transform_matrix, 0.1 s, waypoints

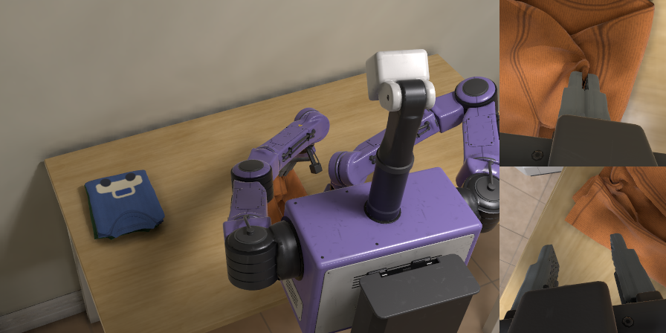R 300 -60 127, 0 0 -100, 66 75 0, 54. L 604 -30 48, 22 25 -94, 6 -97 -24, 4. Base. Camera -710 537 1466, 67 -24 -70, -31 -95 3
right matrix: -0.747 0.665 -0.004 0.300 0.665 0.747 0.002 -0.060 0.004 -0.001 -1.000 0.127; gripper: 0.054
left matrix: 0.973 0.056 0.222 0.604 -0.001 -0.969 0.245 -0.030 0.229 -0.239 -0.944 0.048; gripper: 0.004
base: 0.000 0.000 0.000

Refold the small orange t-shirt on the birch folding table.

right matrix: -0.750 0.661 -0.006 0.300 0.661 0.750 -0.005 -0.059 0.001 -0.007 -1.000 0.127
left matrix: 0.964 0.054 0.260 0.605 -0.019 -0.962 0.273 -0.037 0.265 -0.268 -0.926 0.038; gripper: 0.006
